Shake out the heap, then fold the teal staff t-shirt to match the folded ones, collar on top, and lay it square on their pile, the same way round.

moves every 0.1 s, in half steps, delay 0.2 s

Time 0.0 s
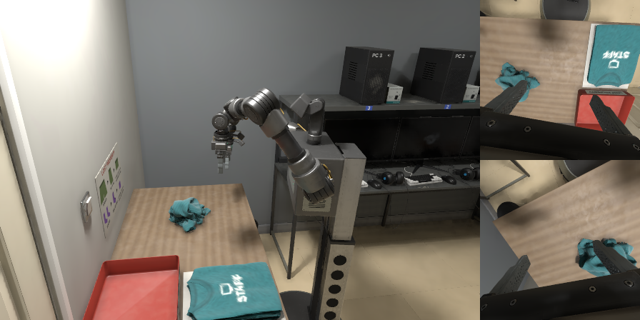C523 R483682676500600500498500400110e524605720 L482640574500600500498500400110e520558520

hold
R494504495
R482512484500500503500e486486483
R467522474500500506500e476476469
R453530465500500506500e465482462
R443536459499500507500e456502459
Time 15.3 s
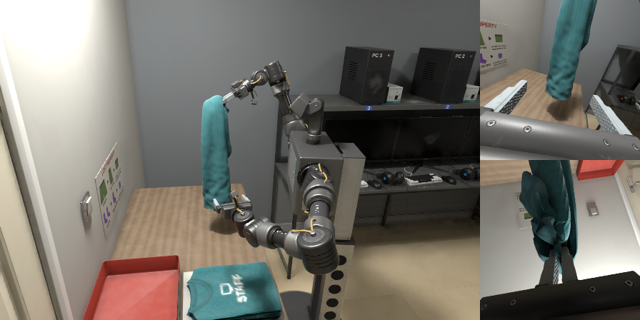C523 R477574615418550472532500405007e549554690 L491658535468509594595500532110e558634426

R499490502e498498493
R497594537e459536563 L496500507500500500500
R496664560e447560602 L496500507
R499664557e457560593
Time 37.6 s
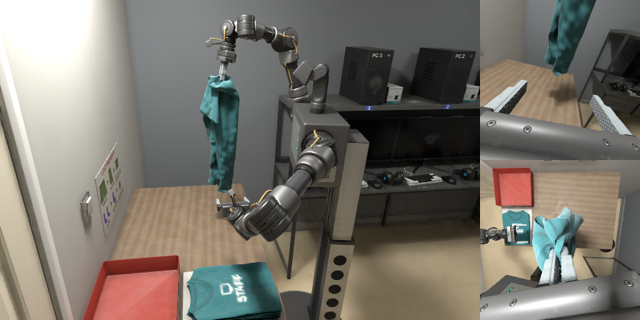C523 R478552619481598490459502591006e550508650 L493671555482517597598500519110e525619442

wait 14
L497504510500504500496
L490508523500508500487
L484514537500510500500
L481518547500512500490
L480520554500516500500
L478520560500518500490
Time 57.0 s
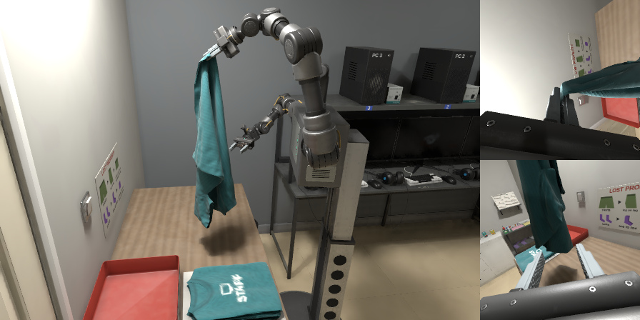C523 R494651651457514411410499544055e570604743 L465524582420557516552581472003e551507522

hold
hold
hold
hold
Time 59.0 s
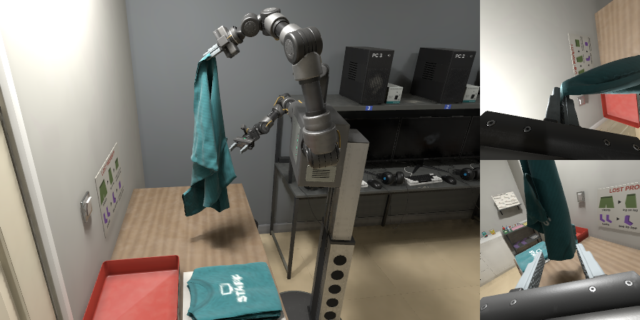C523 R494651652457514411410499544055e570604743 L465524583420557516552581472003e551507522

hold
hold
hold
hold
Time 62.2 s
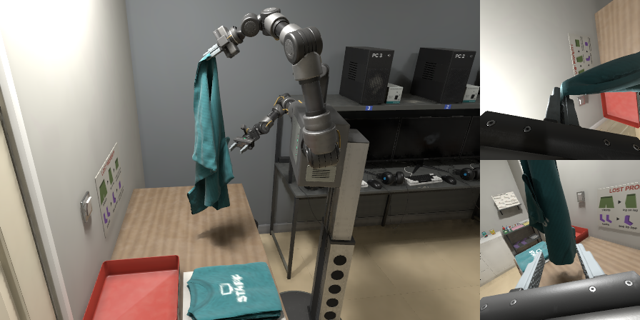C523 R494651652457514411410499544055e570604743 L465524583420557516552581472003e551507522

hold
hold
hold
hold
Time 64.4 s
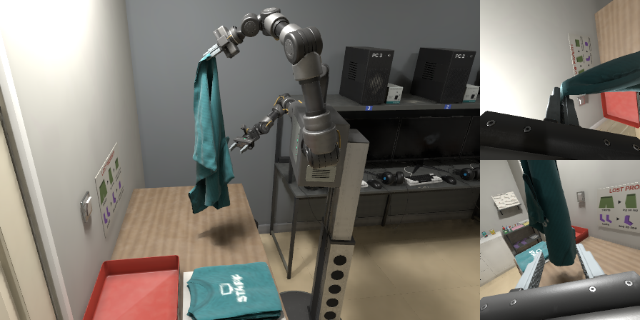C523 R494651652457514411410499544055e570604743 L465524583420557516552581472003e551507522

hold
hold
hold
hold
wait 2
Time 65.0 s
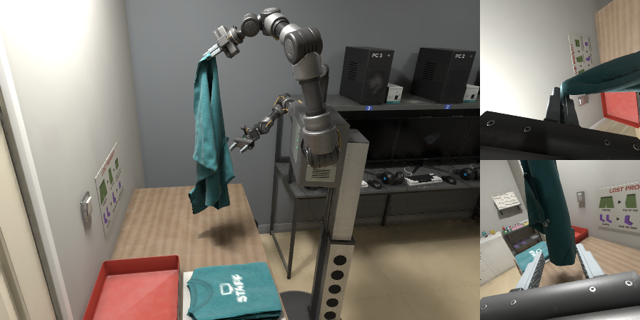C523 R494651652457514411410499544055e570604743 L465524583420557516552581472003e551507522

hold
hold
hold
hold
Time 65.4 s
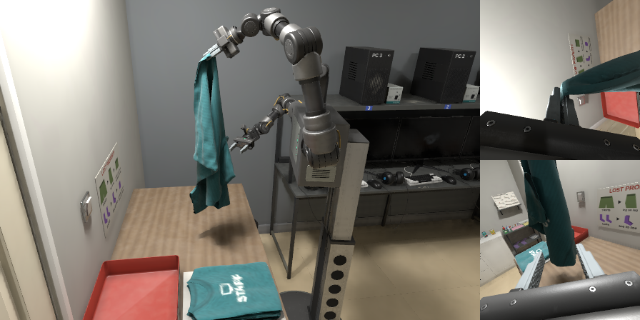C523 R494651652457514411410499544055e570604743 L465524583420557516552581472003e551507522

hold
hold
hold
hold
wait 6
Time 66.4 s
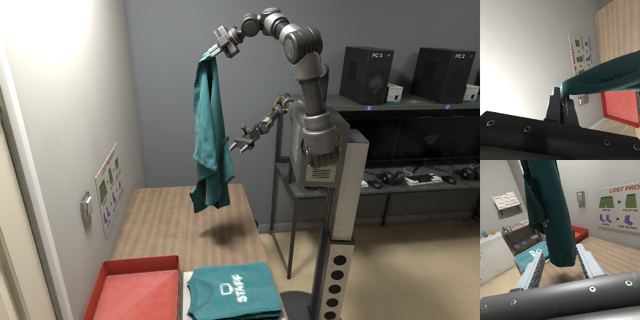C523 R494651652457514411410499544055e570604743 L465524583420557516552581472003e551507522

hold
hold
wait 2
R496496486500496500503
R494494471500492500494
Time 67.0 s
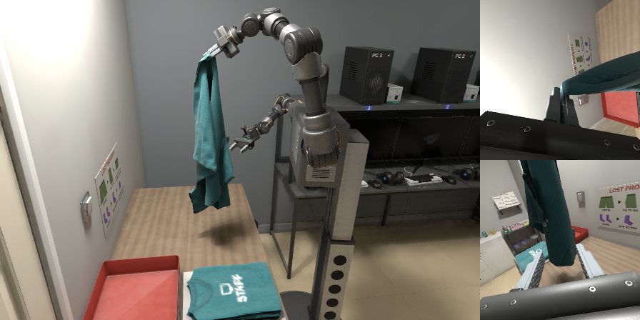C523 R494651652457514411410499544055e570604743 L465524583420557516552581472003e551507522

R488490455500486500500
R485486444500484500487
R480484435500482500500
R480484428500478500495
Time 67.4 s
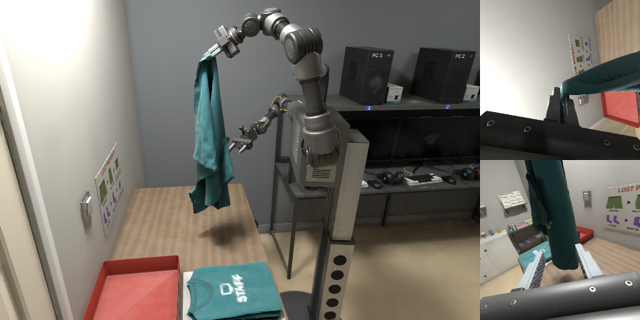C523 R493649645463514408407499537046e564604742 L465524583420557516552581472003e551507522

R480482428500478500500
R481480433501478498497
R481480439501480498500
R483482443500482500500
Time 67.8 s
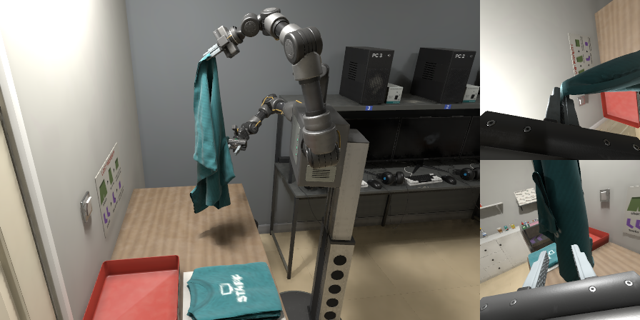C523 R488646631477514404403499523037e548605738 L465524583420557516552581472003e551507522

R486488451500486500500
R490492465500490500500
R494494482500494500500
R500496494500498500503
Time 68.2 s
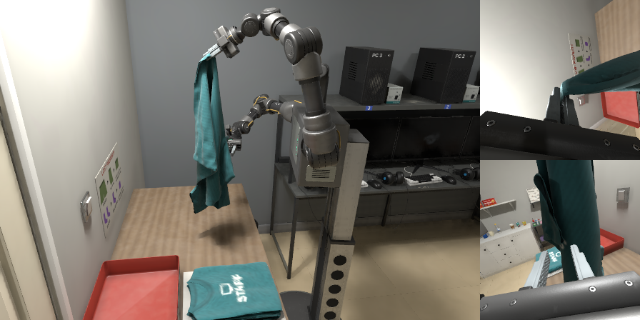C523 R485643620489514402401500511037e534604732 L464524582420557516552581472003e551507522

R503500500
hold
R500500500500500500495
hold
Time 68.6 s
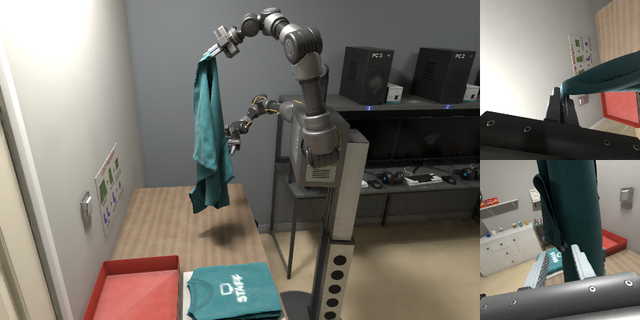C523 R485643618491514401400500509040e532604730 L465524583420557516552581472003e551507522

hold
hold
hold
hold
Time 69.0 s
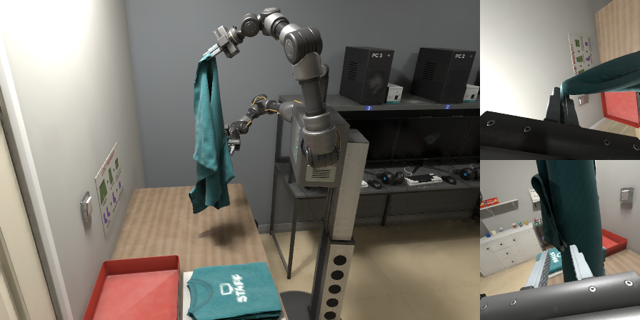C523 R484643618491514401400500509035e532604730 L465524582420557516552581472003e551507522

hold
hold
hold
hold
hold
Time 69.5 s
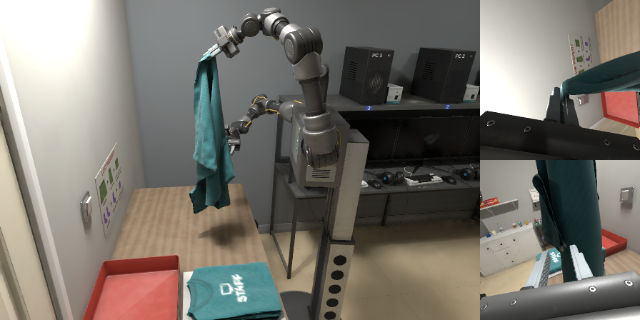C523 R484643618491514401400500509035e532604730 L465524583420557516552581472003e551507522

hold
hold
hold
hold
hold
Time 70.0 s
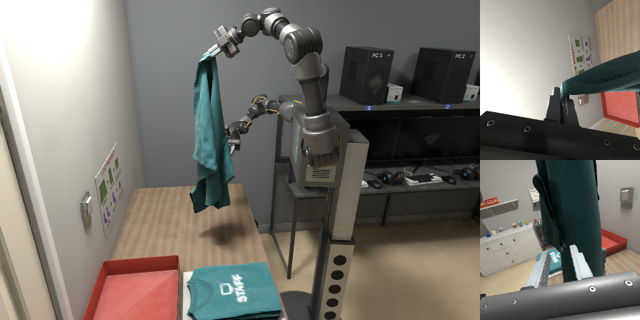C523 R484643618491514401400500509035e532604730 L465524583420557516552581472003e551507522

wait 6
R501500490499498502500
R500502482497496500503
R499504470497492500500
R500506463497490500497
R500506457496490502500
R499506455496490502500
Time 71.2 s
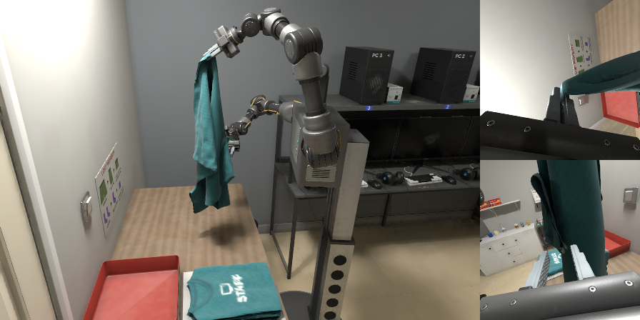C523 R484643615494513401400500506038e528605728 L465524583420557516552581472003e551507522

R501506453497490500500
R504506453498492499500
R504506456
R504504459500496500500
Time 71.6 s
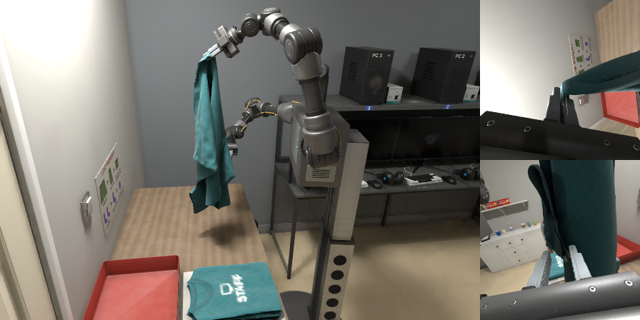C523 R484644606501510401400499499032e520608722 L465524582420557516552581472003e551507522

R503502469
R502500476
R500500487
hold
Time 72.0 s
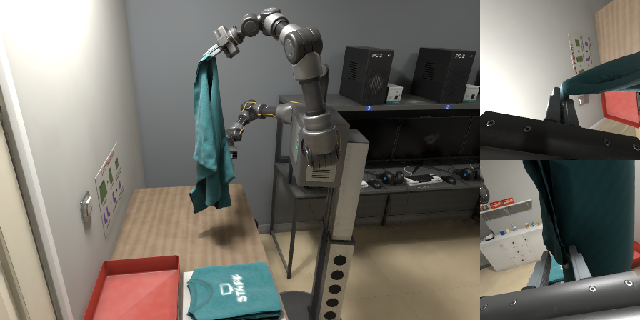C523 R485645597505510401400500495032e515610717 L465524582420557516552581472003e551507522

hold
hold
hold
hold
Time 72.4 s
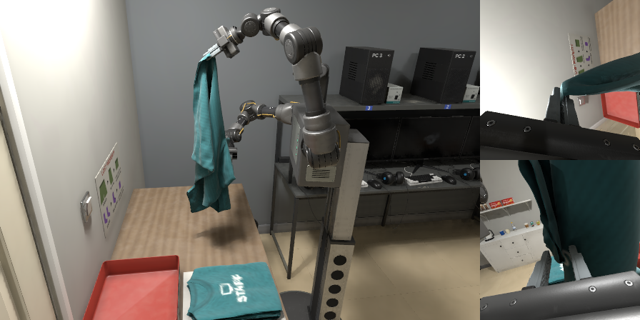C523 R485645596504510401400500495032e514611716 L465524583420557516552581472003e551507522

hold
hold
hold
hold
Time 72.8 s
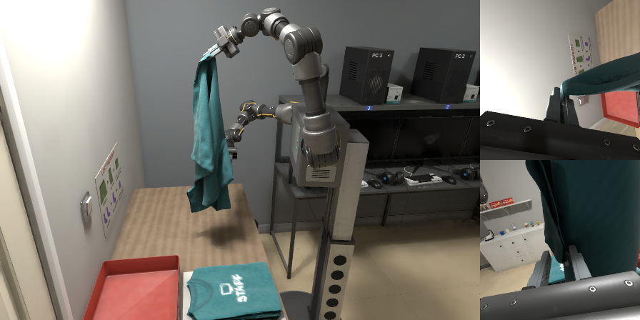C523 R485645596504510401400500496032e514611716 L465524582420557516552581472003e551507522

hold
hold
hold
hold
